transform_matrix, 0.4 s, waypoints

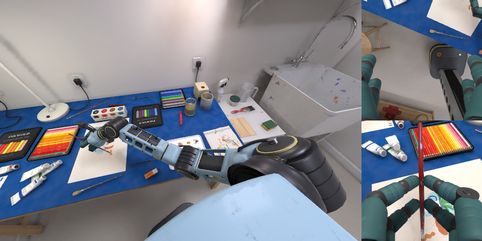R 600 144 126, 50 67 -56, 80 -60 -1, 3, tips 19 -10 131, 19 9 131, -19 10 131, -19 -10 131. L 466 329 404, 0 0 -100, 0 -100 0, 112, tips 19 66 131, 19 -66 131, -19 -66 131, -19 66 131. Base. Head -34 49. Camera 118 -42 613, 54 -37 -75, -56 -83 0
right matrix: 0.338 0.798 0.499 0.600 0.441 -0.602 0.665 0.144 0.832 -0.005 -0.555 0.126; gripper: 0.003; thumb: 0.019 -0.010 0.131; index: 0.019 0.009 0.131; middle: -0.019 0.010 0.131; ring: -0.019 -0.010 0.131
left matrix: 1.000 0.000 -0.002 0.466 0.000 -1.000 -0.001 0.329 -0.002 0.001 -1.000 0.404; gripper: 0.112; thumb: 0.019 0.066 0.131; index: 0.019 -0.066 0.131; middle: -0.019 -0.066 0.131; ring: -0.019 0.066 0.131
base: 0.000 0.000 0.000
head: -0.599 0.852

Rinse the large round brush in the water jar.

right matrix: 0.372 0.790 0.487 0.605 0.487 -0.612 0.622 0.148 0.790 0.006 -0.613 0.124; gripper: 0.000; thumb: 0.019 -0.008 0.130; index: 0.019 0.004 0.129; middle: -0.019 0.005 0.129; ring: -0.019 -0.006 0.129
left matrix: 1.000 0.000 -0.001 0.465 0.000 -1.000 -0.001 0.328 -0.001 0.001 -1.000 0.404
